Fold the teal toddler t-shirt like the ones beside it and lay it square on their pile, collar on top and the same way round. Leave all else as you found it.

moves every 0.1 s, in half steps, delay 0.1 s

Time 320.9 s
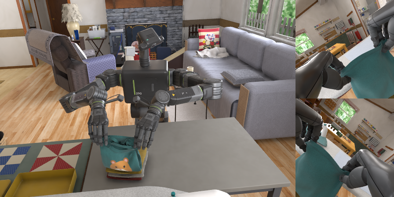C525 R450634437509590457518456412000t514536625i519552626m501551626r487547621l472549609e387632529 L483637434468586460524548585001t516464625i521448626m504448626r488453621l472451610e574613512

R500498485 L502498485498500499500
R502498483498500499500e509494494 L502498483
R502498483496500499500 L502498483496500499500
R501500487494500500500 L503498487494500500500
R502506501494500500500 L502504501492500500500
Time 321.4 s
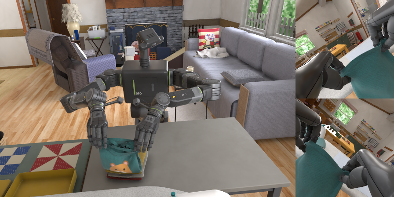C525 R451635432510588454517453413000t514536625i519552626m501551626r487547621l472549609e389632528 L483638429469585458524550583001t516464625i521448626m504448626r488453621l472451610e572614511

R503510518492500500500 L503510518490500501500
R502514532490500501500 L504516530490500501500
R502516539490502501500 L503516536492502502500e522518507
R502516541492502500500 L503514536494502502500e520514507
R504514538494502502500 L505512536494502500500e519514508
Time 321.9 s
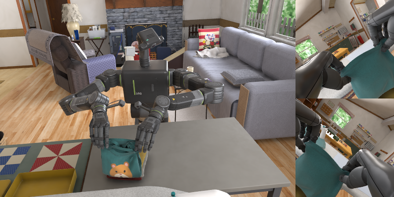C525 R451639439509584447517446417000t514536625i519552626m501551626r487547621l472549609e384638532 L484642436468581451524556579001t516464625i521448626m504448626r488453621l472451610e577618513

R503510536496502501500 L503510534494502500500
R504512538496502501500 L503512534494502500500
R504512538496502499500 L503512534496502501500
R503514536496502499500 L503512534496502501500
R503514534496502499500 L502514532496502499500
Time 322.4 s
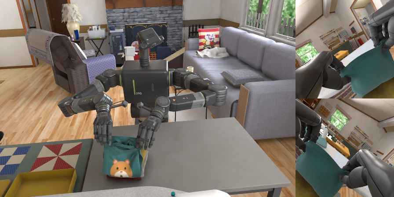C525 R452643449508582443515443419000t514536625i519552626m501551626r487547621l472549609e380643536 L484645445467579448525560575001t516464625i521448626m504448625r488453621l472451610e582623515

R503516534496502499500 L504516532496502499500
R503520534496502499500e489514513 L504518532496502499500
R503520534496502499500 L502518532496502499500e510512506
R502522532496502499500 L502520531495502497500
R504520532 L503518528
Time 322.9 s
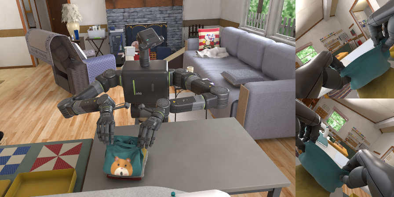C525 R453648457508579439513439422000t514536625i519552626m501552626r487547621l472549609e377647541 L485650453467577445528564572001t516464625i521448626m504448625r488453621l472451610e585627517

R504526532498502499500 L503522528498502499500
R501524529 L503522528498502499500
R501524529498500499500 L501522529498502499500
R503524528 L501522527498502499500
R502522524 L502518522
